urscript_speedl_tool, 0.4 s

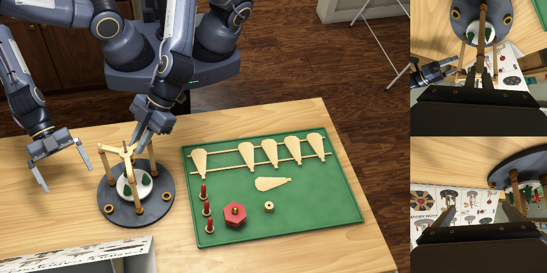R -352 967 582, 46 57 -68, 83 0 56, 110. L -166 880 621, -46 76 -45, 70 0 -71, 14. Base. Camera 1082, 0 80 60, 100 -1 0

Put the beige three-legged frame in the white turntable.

speedl(in_tool([0.000, 0.000, 0.000, 0.00, 0.00, 0.00]), a=5) # right
rq_move(0) # right
speedl(in_tool([0.005, -0.002, 0.004, 0.00, 0.00, 0.00]), a=5) # left
rq_move(255) # left
set_base([0.000, 0.000, 0.000])
